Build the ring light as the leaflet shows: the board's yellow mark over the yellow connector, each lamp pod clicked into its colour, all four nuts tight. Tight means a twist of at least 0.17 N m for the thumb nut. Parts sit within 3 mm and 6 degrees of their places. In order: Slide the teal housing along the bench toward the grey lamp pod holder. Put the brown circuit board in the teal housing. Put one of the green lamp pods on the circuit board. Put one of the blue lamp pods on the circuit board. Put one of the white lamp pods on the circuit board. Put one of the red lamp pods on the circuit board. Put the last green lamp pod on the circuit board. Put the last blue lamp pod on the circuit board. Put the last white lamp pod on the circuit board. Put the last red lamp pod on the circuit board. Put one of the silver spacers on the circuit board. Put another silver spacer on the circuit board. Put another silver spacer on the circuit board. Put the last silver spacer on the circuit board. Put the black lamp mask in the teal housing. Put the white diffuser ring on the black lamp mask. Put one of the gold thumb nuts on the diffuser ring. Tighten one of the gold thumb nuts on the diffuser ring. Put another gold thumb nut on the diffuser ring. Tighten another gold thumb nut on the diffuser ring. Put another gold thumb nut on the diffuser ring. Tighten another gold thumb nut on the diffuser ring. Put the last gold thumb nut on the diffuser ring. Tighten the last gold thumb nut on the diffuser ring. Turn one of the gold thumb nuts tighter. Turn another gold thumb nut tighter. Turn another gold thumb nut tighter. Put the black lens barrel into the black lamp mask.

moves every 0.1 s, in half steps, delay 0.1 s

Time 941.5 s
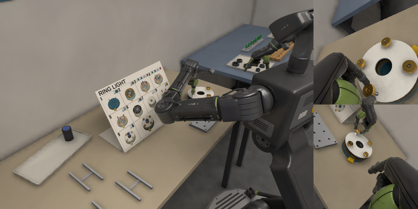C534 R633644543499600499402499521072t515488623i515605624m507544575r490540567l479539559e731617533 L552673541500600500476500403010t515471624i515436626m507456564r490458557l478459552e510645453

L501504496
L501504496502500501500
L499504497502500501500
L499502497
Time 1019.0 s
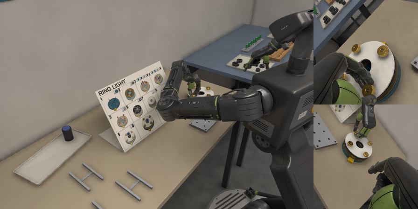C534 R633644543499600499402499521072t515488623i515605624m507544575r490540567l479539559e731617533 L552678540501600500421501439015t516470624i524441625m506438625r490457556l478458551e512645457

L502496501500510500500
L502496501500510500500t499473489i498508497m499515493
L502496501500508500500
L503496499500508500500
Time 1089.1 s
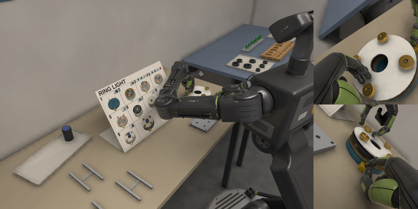C534 R594694542470595512412468535000t533578594i529610621m505540564r490538559l478538555e704647547 L546678547501600500457501410038t515480624i524427625m506427626r490460566l479461560e510641455

L499498497500466500500
L498496499500464500500
L498498499500464500500
L501498498500466500500
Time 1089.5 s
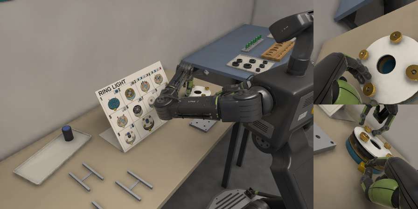C534 R594694542470595512412468535000t533578594i529610621m505540564r490538559l478538555e704647547 L546678547501600501483501402038t515480624i524427625m506427626r490460566l479461560e509641454

Ri499494501 L501498498500466500500e501496506
L499498497500466500500
L499498497500466500500
L499500497500466500500
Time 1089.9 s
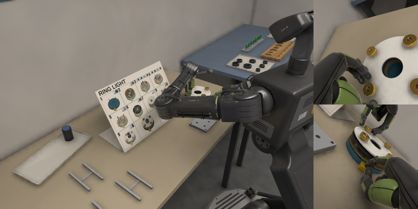C534 R594694542471595512412468535000t533578594i529610620m505540564r490538559l478538555e704647547 L546678547501600501509501400038t515480624i524427625m506427626r490460566l479461560e510641455

Ri500495502 L501498498500466500500
R501510498 L501498498500464500500
L501500498500466500500
Ri499495503 L501500498500466500500
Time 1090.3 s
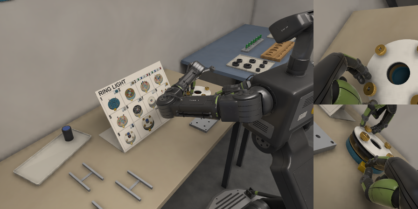C534 R594694542471595512412468535000t533578594i529610620m505540564r490538559l478538555e704648547 L546678547501600501535501406038t515480624i524427625m506427626r490460566l479461560e512642458

L499498497499468502500
Ri499493503 L499498497499472502500
L498498499500478500500
L498500499500486500500
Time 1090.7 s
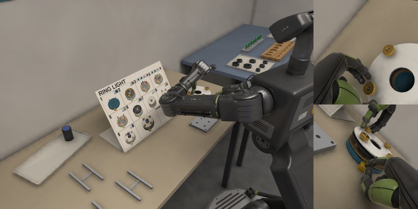C534 R594694542470595512412468535000t533578594i529610621m505540564r490538559l478538555e704648547 L546678547500600501555501417038t515480624i524427625m506427626r490460566l479461560e515643463

L499498497500492500500
L499498497500496500500
hold
hold
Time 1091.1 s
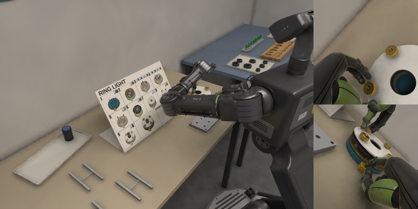C534 R594694542470595512412468535000t533578594i529610621m505540564r490538559l478538555e704648547 L545678547500600501560501420038t515480624i524427625m506427626r490460566l479461560e516643464

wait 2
L500500500
L501500503
hold
L500498500
hold
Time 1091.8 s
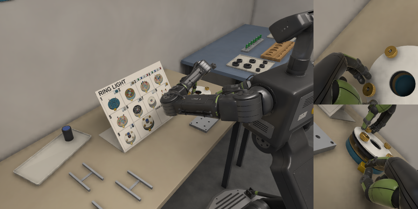C534 R594694542470595512412468535000t533578594i529610621m505540564r490538559l478538555e704648547 L546678548500600501560501420038t515480624i524427625m506427626r490460566l479461560e516643465

hold
Lt500496501i500505500m500506500
hold
Lt500496500i500505500m500506500
Lt499494500i500505500m500506500
Li500505500m500506500
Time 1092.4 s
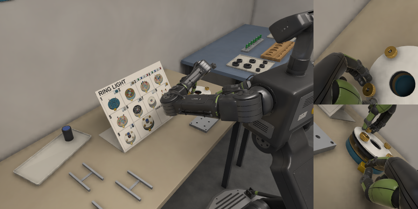C534 R594694542470595512412468535000t533578594i529610621m505540564r490538559l478538555e704648547 L546678548500600501560501420029t516476625i524432625m506433626r490460566l479461560e516643465

Lt500495500i500505500m500506500
Lt500495500i500506500m500501499
Lt500499500i500504500
Lt501484495i498507497m500510496r500500499l500500499
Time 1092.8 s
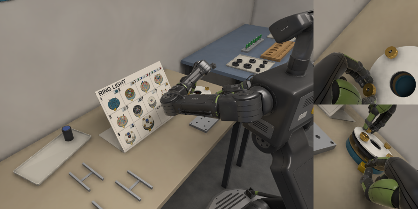C534 R594694542470595512412468535000t533578594i529610621m505540564r490538559l478538555e704648547 L546678548500600501560501420020t515471625i524437626m506437626r490460566l479461560e516643465

Lt503472489i497513495m499516493r500500497l501500497
Ri499493503 Lt503470488i497514495m499517493
Lt503472489i498514495r500500497l501500497
Lr500500497l500500497
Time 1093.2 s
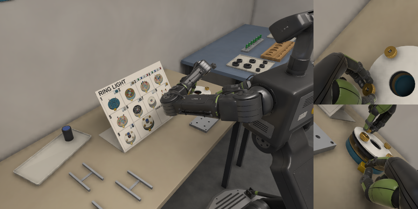C534 R594694542470595512412468535000t533578594i529610621m505540564r490538559l478538555e704648547 L546678548500600501560501420016t515468624i524438625m505438626r490460563l479461557e516643465

Ri499494502 Lt502473489
Lr500500497l500500498
Ll500499498
Lr500499497
L499498497500502500500
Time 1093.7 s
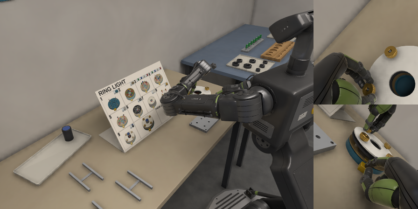C534 R594694542470595512412468535000t533578594i529610621m505540564r490538559l478538555e704648547 L546678548500600501560501420015t516468624i524439625m505438626r490460559l479460553e516643465

Ri499493502 L499498497500508500500l500499499
L498498499500514500500r499499499l500499499
L498498499500516500500e490490489
L499498497500516500500t501469486i497516494m500517492r500499499l500499499
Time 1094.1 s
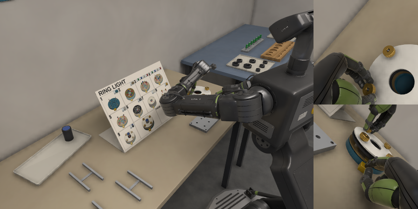C534 R594694542470595512412468535000t533578594i529610621m505540564r490538559l478538555e704648547 L546678548500600501554501416015t517468624i524439625m505438625r490459557l479459552e515643464

L499498497500516500500t501466484i496518493m500519491r500499499
L500496500501518498500t501462481i496520492m500520490
L500496500501518498500t500463481r500499499
L498496499500516500500
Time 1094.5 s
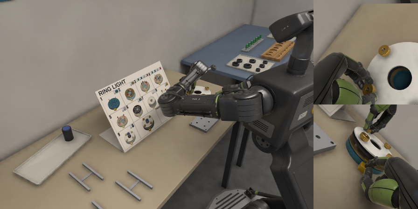C534 R594694542470595512412468535000t533578594i529610621m505540564r490538559l478538555e704647547 L546678548500600501543501410013t518468624i524439625m503440625r490458556l478458551e513642461

L498496499500516500500t499463481
L498496499500518500500
L497496501500518500500
L497496501500516500500t497464481i496520491m504519490
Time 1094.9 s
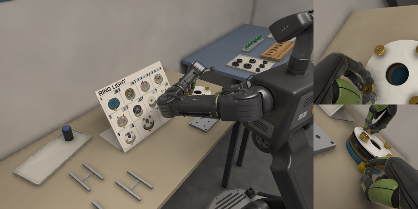C534 R594694542470595512412468535000t533578594i529610621m505540564r490538559l478538555e704647547 L546678547500600501531501405012t519467624i524439625m501441625r490457556l478458551e512642459

L497496501500512500500
L497496501502508501500t495464481
L497496501502506501500
L497496501500506500500
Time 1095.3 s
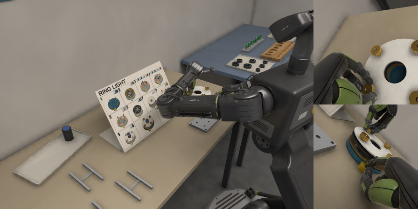C534 R594694542470595512412468535000t533578594i529610621m505540564r490538559l478538555e704647547 L546678547500600501523501403012t519467624i523439625m500442624r490457556l478458551e511642458

L497496501500506500500t493464481m505518489
Ri500493503 L497496501500506500500
R501512498 L497496501501508498500
L498496499501506498500t493462480i497519492m500518491
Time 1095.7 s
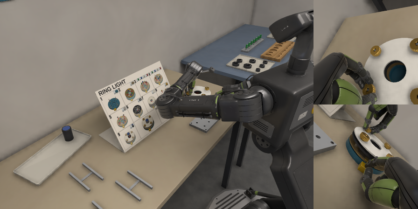C534 R594694542470595512412468535000t533578594i529610621m505540564r490538559l478538555e704647547 L546678548500600501519501402015t516469624i523440625m506440625r490457556l478458551e511641458

R501512498 L501496498500506500500i497518492m499516492
L501496498500506500500
R501510498 L500496500500508500500t500463481m499518491
L500496500500508500500
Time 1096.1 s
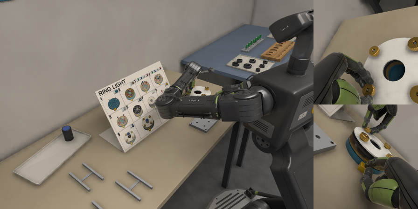C534 R594694542470595512412468535000t533578594i529610621m505540564r490538559l478538555e704647547 L546678547501600501515501401014t509468623i524440625m507438626r490457556l478458551e511641457

L498496499500506500500t504463482m498519491
L498496499500506500500
R501512498 L498496499500508500500t505463482
L498496499500508500500
